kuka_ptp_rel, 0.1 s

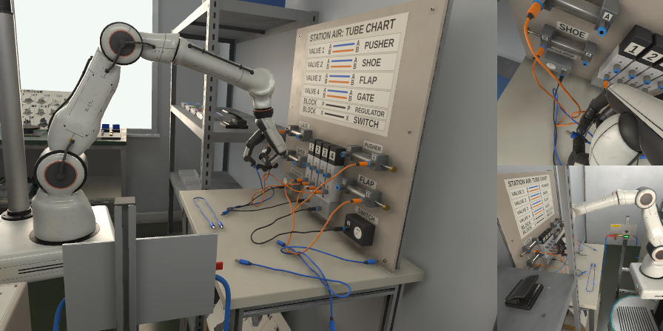R joints 4 18 88 -16 72 0, 643 16 1015, -35 30 -89, 84 -32 -44, 0, tips 26 53 154, 27 78 156, 9 64 89, -14 61 79, -31 60 72. Torso joints 463. Base. Camera 74 -988 1311, 46 85 -24, 88 -46 8

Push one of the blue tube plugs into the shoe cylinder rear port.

PTP_REL {A1 -0.74, A2 0.72, A3 -1.19, A4 -2.47, A5 0.56, A6 7.14}
